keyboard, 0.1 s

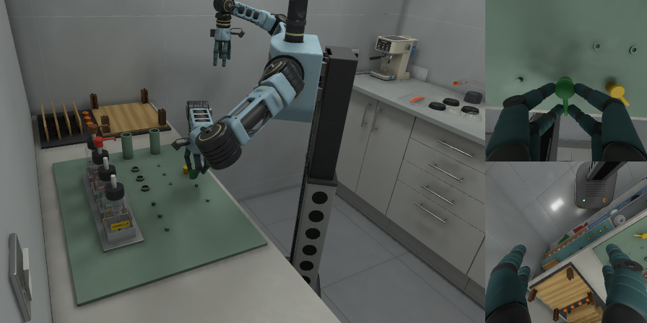R -64 388 1606, 0 100 0, -12 0 -99, 112, tips 19 -66 131, 19 66 131, -19 66 131, -19 -66 131. L -118 657 1113, 0 100 0, -54 0 84, 23, tips 19 18 131, 19 -22 131, -19 -10 131, -19 9 130. Base. Camera 736, 3 48 88, 100 -6 0

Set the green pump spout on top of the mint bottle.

L> a16 r14 s12 x15
